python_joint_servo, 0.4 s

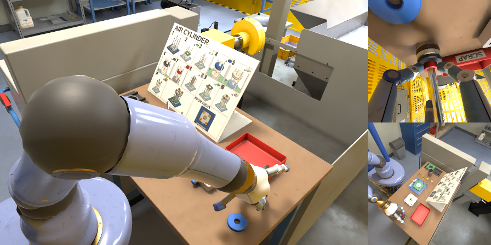R joints 94 34 58 129 58 -2 -147, 472 -260 62, 65 -7 -76, 59 66 45, 68, tips 0 -21 149, 20 12 150, -71 41 147. Torso joints 498. Base. Camera 1 -407 646, 57 52 -64, 69 -72 3
arm.servo_j([1.639, 0.591, 1.014, 2.251, 1.004, -0.031, -2.572])
arm.gripper.move(0.068)
arm.move_thumb(0.000, -0.021, 0.149)
arm.move_index(0.020, 0.012, 0.150)
arm.move_middle(-0.071, 0.041, 0.147)
torso.move(0.498)
base.move(0.000, 0.000, 0.000)

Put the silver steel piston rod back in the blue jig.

arm.servo_j([1.638, 0.592, 1.012, 2.250, 1.004, -0.031, -2.572])
arm.gripper.move(0.049)
arm.move_thumb(0.000, -0.004, 0.143)
arm.move_index(0.015, 0.008, 0.150)
